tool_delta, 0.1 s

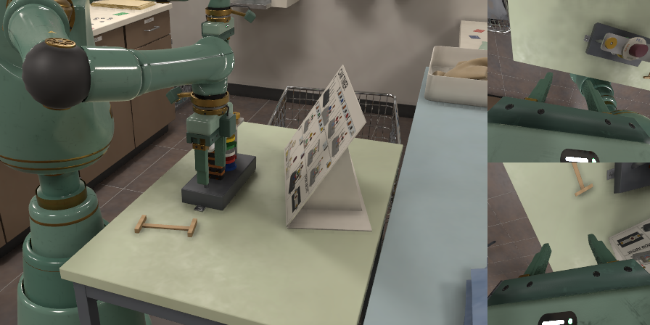R -59 459 906, 0 100 0, 35 0 94, 72. L -64 399 1418, 1 100 0, -35 0 -94, 60. Base. Camera 662, 0 44 90, 100 0 0

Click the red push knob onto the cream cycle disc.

R500500500500500500500 L496494499500499500500 B500500500
